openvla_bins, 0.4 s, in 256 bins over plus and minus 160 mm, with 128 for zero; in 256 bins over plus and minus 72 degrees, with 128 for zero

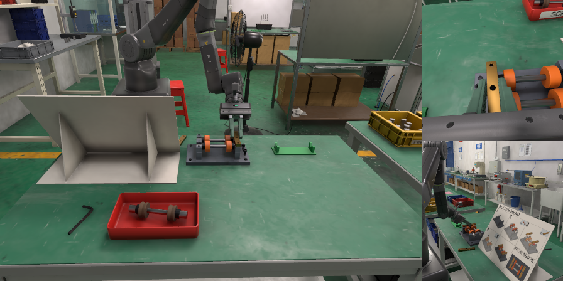R 90 -19 953, 2 91 -41, -100 0 -4, 17. Base. Camera 504, 2 -89 -46

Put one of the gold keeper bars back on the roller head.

128 130 129 128 128 128 71 128 128 128
